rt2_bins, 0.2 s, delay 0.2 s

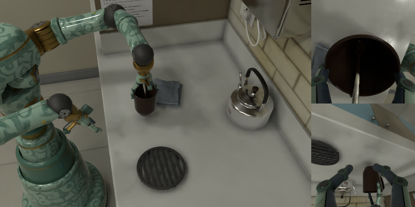R 419 0 139, 15 47 -87, -95 31 0, 28, tips 0 -20 97, 0 19 97. L 457 211 123, 0 0 -100, -64 -77 0, 77, tips 0 43 97, 0 -44 97. Camera 898 -394 868, -37 57 -73, 84 54 0

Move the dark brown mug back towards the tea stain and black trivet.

0 128 128 128 128 128 128 169 128 128 128 128 128 128 128 127 118 128 128 128 65 128 128 128 128 128 128
